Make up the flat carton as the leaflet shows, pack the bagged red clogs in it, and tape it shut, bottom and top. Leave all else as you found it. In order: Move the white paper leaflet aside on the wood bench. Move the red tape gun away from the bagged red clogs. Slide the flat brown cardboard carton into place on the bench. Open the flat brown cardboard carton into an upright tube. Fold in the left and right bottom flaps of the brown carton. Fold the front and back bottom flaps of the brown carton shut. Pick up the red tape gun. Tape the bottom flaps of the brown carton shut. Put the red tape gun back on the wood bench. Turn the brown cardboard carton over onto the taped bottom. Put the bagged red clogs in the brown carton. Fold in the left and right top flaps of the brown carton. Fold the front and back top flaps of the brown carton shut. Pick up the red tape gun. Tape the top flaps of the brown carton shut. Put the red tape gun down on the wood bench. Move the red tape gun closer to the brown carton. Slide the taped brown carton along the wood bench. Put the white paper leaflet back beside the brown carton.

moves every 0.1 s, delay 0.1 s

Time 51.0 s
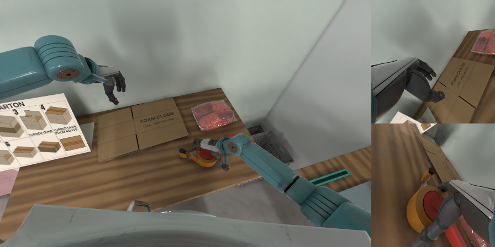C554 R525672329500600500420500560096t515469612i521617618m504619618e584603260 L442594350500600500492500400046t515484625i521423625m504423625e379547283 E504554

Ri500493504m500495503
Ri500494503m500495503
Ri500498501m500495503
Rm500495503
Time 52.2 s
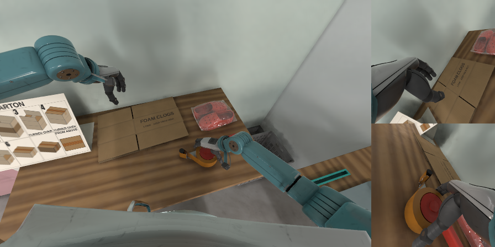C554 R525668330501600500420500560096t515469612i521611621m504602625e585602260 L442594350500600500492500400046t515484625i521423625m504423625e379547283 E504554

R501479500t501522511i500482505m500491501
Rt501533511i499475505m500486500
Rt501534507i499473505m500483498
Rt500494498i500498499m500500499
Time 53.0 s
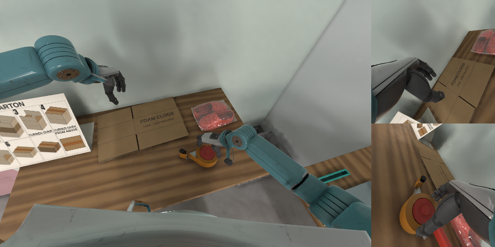C554 R525660330500600500420500560086t515488622i521591625m504587625e588601260 L442594350500600500492500400046t515484625i521423625m504423625e379547283 E504554

Rt500503501i500494500m500495500
Rt500504501i500495500
R501500500500502500500t500503501i500495500m500495500
R506499498500508500500t500505501i500495500m500495500
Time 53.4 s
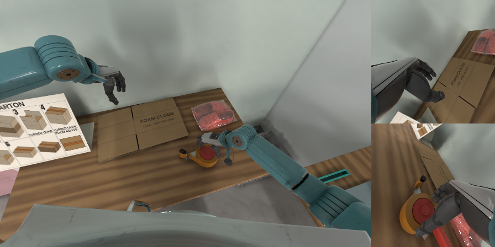C554 R525660330500600500420500560078t515490623i521586625m504580625e588601260 L442594350500600500492500400046t515484625i521423625m504423625e379547283 E504554

R512499496500515500500t500507500i500495500
R516500496500518500500t500506500i500495500m500496500
R516500496500518500500t500505500i500495500m500496500
R516500497500518500500t500506500i500495500m500496500
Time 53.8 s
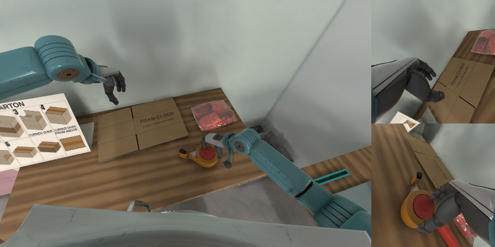C554 R530660328500600500432500574066t515497624i521580625m504575625e589603254 L442594350500600500492500400046t515484625i521423625m504423625e379547283 E504554

R516501497500518500500t500506500i500495500m500496500
R515501497500518500500t500506500i500495500m500496500
R515501496500518500500t500506500i500495500m500496500
R516501497501518500500t500506500i500495500m500496500
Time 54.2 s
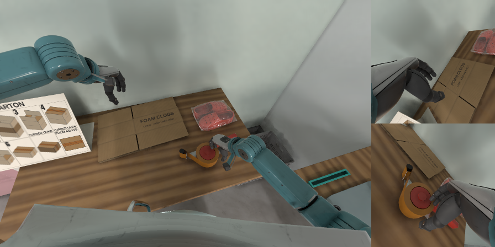C554 R536660327500600500454500589054t515503624i521574625m504570625e589606246 L442594350500600500492500400046t515484625i521423625m504423625e379547283 E504554

R517501497500518499500t500506500i500495500m500496500
R517500497500518499500t500506500i500495500m500496500
R516500497500518500500t500507500i500495500m500496500
R516501496500518500500t500507500i500495500m500496500
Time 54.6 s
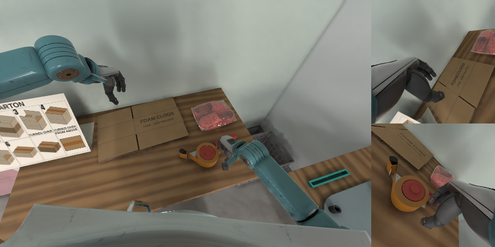C554 R544660326500600500479500598042t515510624i521568625m504565625e586608239 L442594350500600500492500400046t515484625i521423625m504423625e379547283 E504554

R516501496500518499500t500507500i500495500m500496500
R516500497500518499500t500506500i500495500m500496500
R515500498500518500500t500506500i500495500m500496500
R515501497500518500500t500506500i500495500m500496500
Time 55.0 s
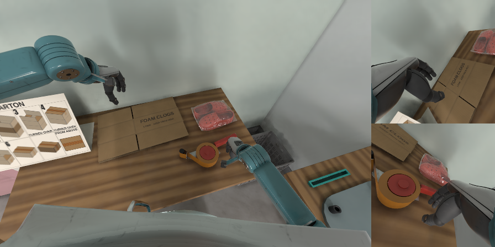C554 R551660324500600500506500600029t515518624i521562625m504561625e581610234 L442594350500600500492500400046t515484625i521423625m504423625e379547283 E504554

R515501497500518499500t500506500i500495500m500496500
R515501497500518499500t500506500i500495500m500496500
R515500497500518500500t500506500i500494500m500496500
R515500496500518500500t500506500i500494500m500495500e493501498
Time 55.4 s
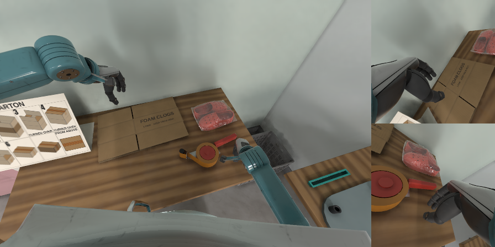C554 R557660323500600500532500595017t515525624i521556626m504556625e575612231 L442594350500600500492500400046t515484625i521423625m504423625e379547283 E504554

R515501496500518499500t500506500m500496500e500500502
R516501497500518499500t500506500e504499504
R515502496500517500500t500506500e504499504
R514508496500516500500t500506500e500500503
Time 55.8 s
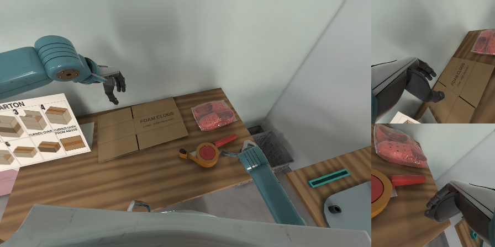C554 R564661321500600500557500582005t515531624i521551626m504551625e574612231 L442594350500600500492500400046t515484625i521423625m504423625e379547283 E504554

R512513496500514500500t500506500e500500504
R507516498500509500500t500506500e504499505
R503517500t500506500e504499505
R501518500t500505499i500497499m500499500
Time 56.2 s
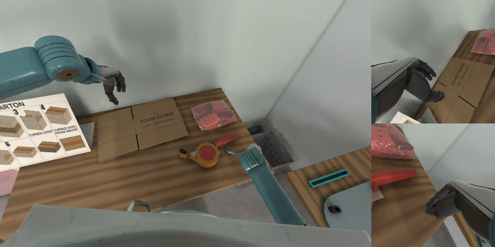C554 R569666320500600500572500570000t516538625i521551626m504551625e575612232 L442594350500600500492500400046t515484625i521423625m504423625e379547283 E504554

R500516500t501518493i499488495m500494498
R499510500t503529486i498480490m500490495
Rt504532483i498478488m501489494
hold
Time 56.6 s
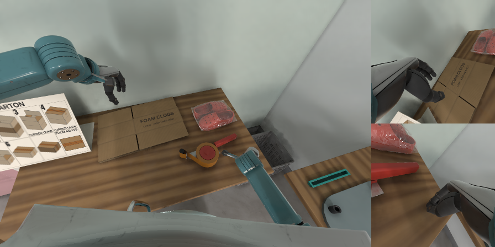C554 R569672320500600500572500570000t514543624i521550625m504548624e574612233 L442594350500600500492500400046t515484625i521423625m504423625e379547283 E504554

Rt505526486i498481490m502493496
Ri498480490
Rt506526486i498479489
Rt505516493i499489495m501500499
Rt502481504i501522503m499529504
Rt502440498i501555497m499563497
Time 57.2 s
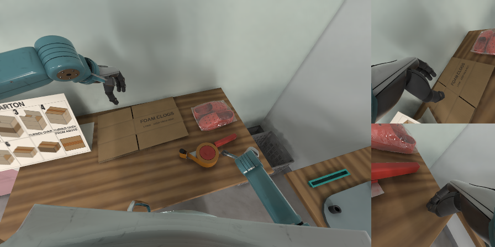C554 R569672320500600500572500570000t513546622i521550625m503548624e574612233 L442594350500600500492500400046t515484625i521423625m504423625e379547283 E504554

Rt502430493i502568488m498567492
Rt499442487i499552486m502545489
Rt499470488
Ri498509495m502509495
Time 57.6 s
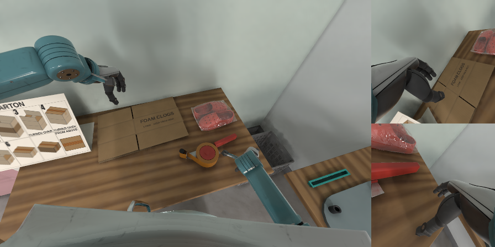C554 R569672320500600500572500570096t516483619i523613618m502614620e574612233 L442594350500600500492500400046t515484625i521423625m504423625e379547283 E504554

Rt500496498
hold
hold
hold
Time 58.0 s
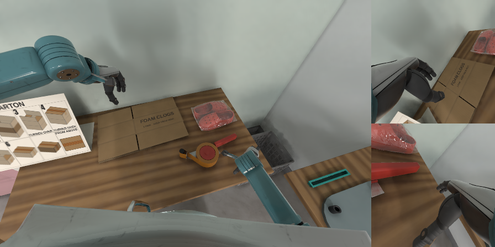C554 R569672320500600500572500570096t515471614i521622613m504622615e574612233 L442594350500600500492500400046t515484625i521423625m504423625e379547283 E504554

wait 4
R500478500
R500455501
R500446500
R501446500e507498506
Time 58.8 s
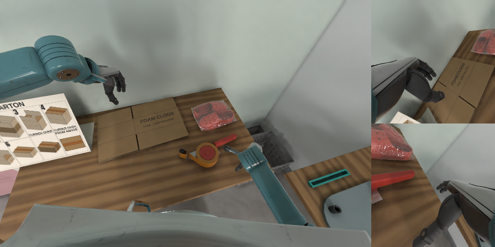C554 R569660320500600501572500570096t515471614i521622613m504623615e575612233 L442594350500600500492500400046t515484625i521423625m504423625e379547283 E504554

R501446502499497500500e509497511
R500448504499494500500e510497515
R501455506500489500500
R503464507500484499500
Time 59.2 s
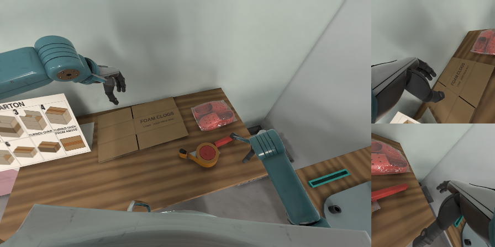C554 R569637321500600500567500574096t515471614i521622613m504623615e579610236 L442594350500600500492500400046t515484625i521423625m504423625e379547283 E504554

R503472508500482499500
R502476508499481500500
R502479508499481501500
R502481507500483500500
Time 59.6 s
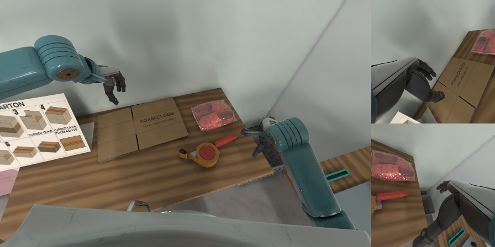C554 R570625324500600500545500589096t515471614i521622613m504623615e586608241 L442594350500600500492500400046t515484625i521423625m504423625e379547283 E504554

R501488504501490500500
R500495502500496500500
hold
hold
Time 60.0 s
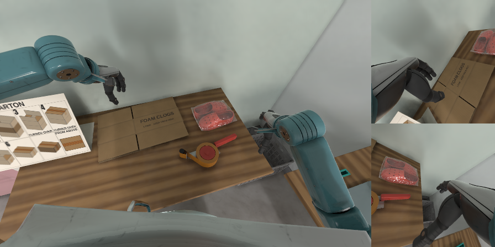C554 R570621326501600500533500595096t515471614i521622613m504623615e591605243 L442594350500600500492500400046t515484625i521423625m504423625e379547283 E504554

hold
hold
R490504500500492501500t500498499i500501499m500502499
R481508501500484500500
R477510501500481500500i500501499
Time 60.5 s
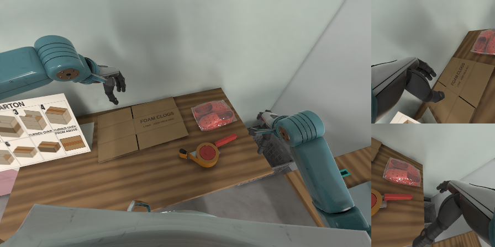C554 R567622326500600500525500597096t515470613i521623613m504623614e591605243 L442594350500600500492500400046t515484625i521423625m504423625e379547283 E504554

R477510501500481500500
R477510501500481500500
R477509502500481501500
R477508502500481501500
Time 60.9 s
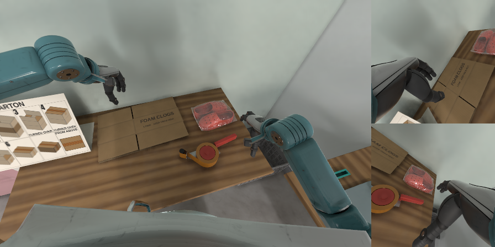C554 R558627327501600500497500600096t515470613i521623612m504624614e592605243 L442594350500600500492500400046t515484625i521423625m504423625e379547283 E504554

R477508501500481500500
R477509501500481500500
R476509502500481501500
R476509502500481501500
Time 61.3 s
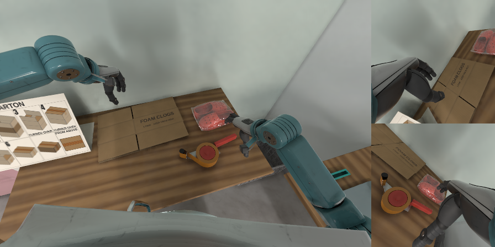C554 R548630327501600500469500595096t515470613i521623612m504624614e593604246 L442594350500600500492500400046t515484625i521423625m504423625e379547283 E504554

R476509502500481501500
R477509502500481500500
R477510502500481500500
R477511501500481501500
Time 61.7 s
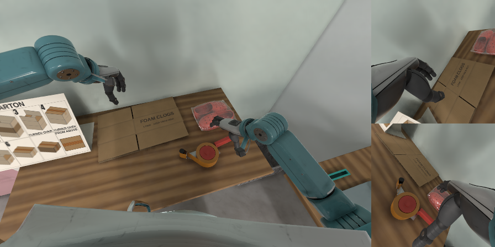C554 R537634328501600500444501583096t515469613i521623612m504624614e592602251 L442594350500600500492500400046t515484625i521423625m504423625e379547283 E504554

R477513501500481501500
R478519501500481500500
R480528501500483500500
R486541500500489501500
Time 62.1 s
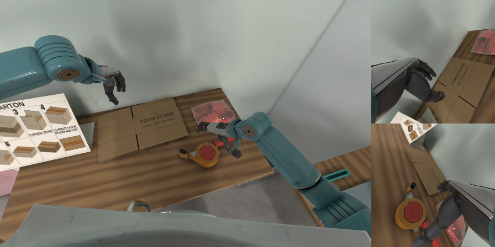C554 R528642329501600500423501564096t515469613i521623612m504624614e590601257 L442594350500600500492500400046t515484625i521423625m504423625e379547283 E504554

R494547499
R498532498
R500512499501500500500
hold
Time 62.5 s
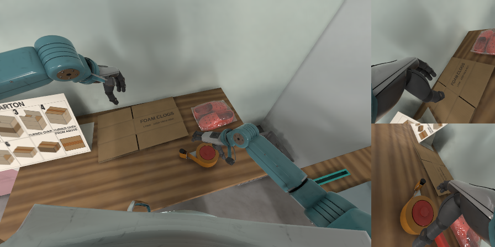C554 R525656328500600500419500558096t515469613i521623612m504624614e585603257 L442594350500600500492500400046t515484625i521423625m504423625e379547283 E504554

hold
R500510500
R501520500
R500525500500501500500
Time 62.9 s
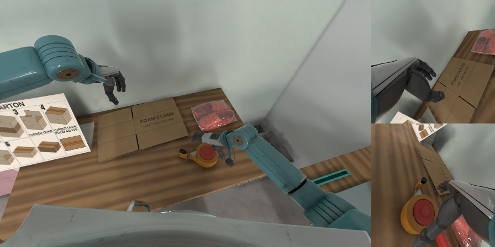C554 R525660328500600500419500558096t515469613i521623612m504624614e585604257 L442594350500600500492500400046t515484625i521423625m504423625e379547283 E504554

R500525501
R501526501
R501525501
R500516500
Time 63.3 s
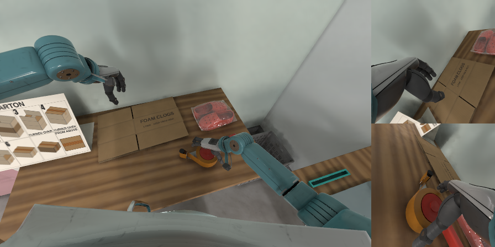C554 R525671329500600500419500559096t515469613i521623612m504624614e582605257 L442594350500600500492500400046t515484625i521423625m504423625e379547283 E504554

R500505500
hold
hold
Rt500500499i500498502m500497502
Ri500495504m500494504
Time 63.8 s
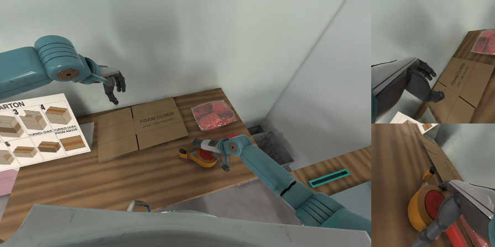C554 R525673329500600500419500559096t515469612i521623612m504624614e581605257 L442594350500600500492500400046t515484625i521423625m504423625e379547283 E504554

Rt500501500
Rt500501501i500494504m500495504
Rt500501501i500495504m500495504
Ri500495503m500495503
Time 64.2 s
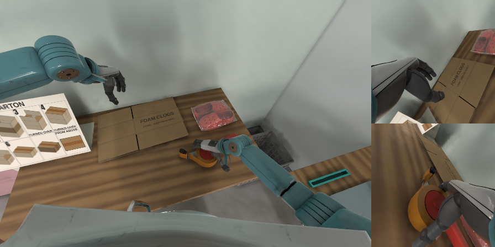C554 R525673329500600500419500559096t515468611i521618617m504618618e581605257 L442594350500600500492500400046t515484625i521423625m504423625e379547283 E504554

Ri500495503m500494503
Ri500498501m500495503
Rm500495503
Rm500496503
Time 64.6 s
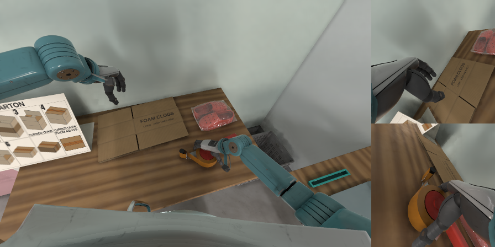C554 R525673329500600500419500559096t515468611i521614619m504612622e581605257 L442594350500600500492500400046t515484625i521423625m504423625e379547283 E504554

Rm500495502
Rm500495502
Rm500495501
R500500500t500505503i500506496m500511494
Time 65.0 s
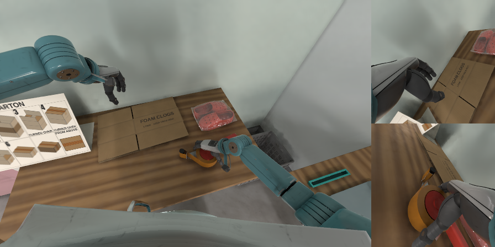C554 R525673329500600500419500559096t515468611i521615619m504606625e581605257 L442594350500600500492500400046t515484625i521423625m504423625e379547283 E504554

R500494500t500506503i500508494m500516490
R500488500t500506503i500508493
R501490500i500503497
R501496500t500499500i500500501
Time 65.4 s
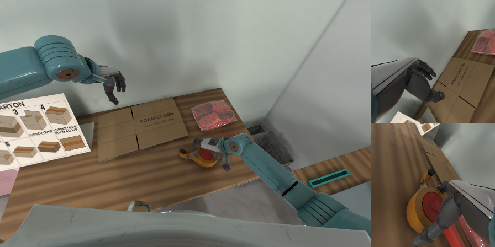C554 R525670329500600501419500559096t515474615i521622613m504620616e582605257 L442594350500600500492500400046t515484625i521423625m504423625e379547283 E504554

Rm500501500
Rt500498499
Rt500503502i500496503m500498502
Rt500505503i500492505m500495504
Ri500492505
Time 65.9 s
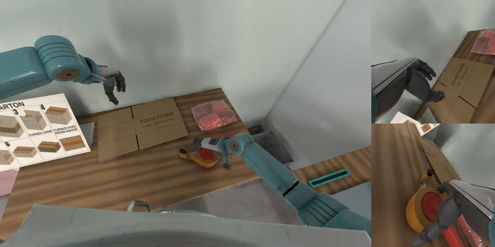C554 R526670329500600500419500559096t515473615i521621615m504621616e582605257 L442594350500600500492500400046t515484625i521423625m504423625e379547283 E504554

Ri500492505m500495504
Ri500493504m500494504
Rt500501501i500493504m500494504
Rt500502501i500497501m500494503
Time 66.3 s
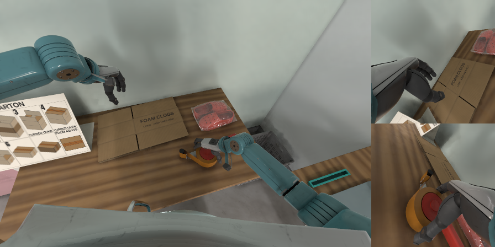C554 R526669329500600500419500559096t515478618i521612621m504615621e582605257 L442594350500600500492500400046t515484625i521423625m504423625e379547283 E504554

Rt500503502m500494503
Rt500504502m500494502
Rt500504502m500494501
Rt500506503m500495500
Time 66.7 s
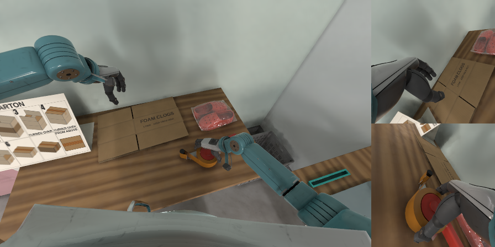C554 R526669329500600501419500559096t515481619i521609622m504607625e582605257 L442594350500600500492500400046t515484625i521423625m504423625e379547283 E504554

Rm500495500
Rt500499500m500494500
Rt500508502i500495502m500497501
Rt501523505i500486504m500492501
Rt501537505i500478505m500488501
Rt500537503i499475504m500484500
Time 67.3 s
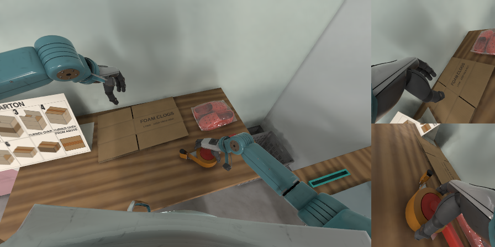C554 R526669329500600500419500559096t515486622i521608623m504603625e582605257 L442594350500600500492500400046t515484625i521423625m504423625e379547283 E504554

R499499500
R499494500m500483501
R499486501i500477505m500482501
R500477501t500532502i500476505m500480501
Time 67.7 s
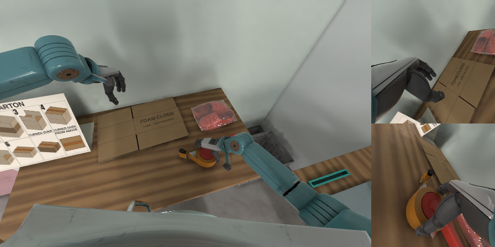C554 R526668328500600500419500559096t516490623i520608622m504605625e582605256 L442594350500600500492500400046t515484625i521423625m504423625e379547283 E504554

R501473500
R501482500
Rt498531502i500473506
hold
